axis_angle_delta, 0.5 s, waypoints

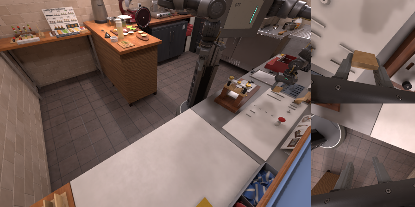R 432 -350 1182, 0 0 -100, 89 -45 0, 42. L 440 303 963, 0 2 -100, -63 -78 -1, 43. Base. Camera 1112 -696 1580, -70 8 -71, 10 99 0

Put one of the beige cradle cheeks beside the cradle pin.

right position: 0.0 -0.1 0.0
left position: -7.2 -6.4 2.4; rotation: 0.01 0.02 -1.00 38.2; gripper: 3.3
base: 0.0 0.0 0.0
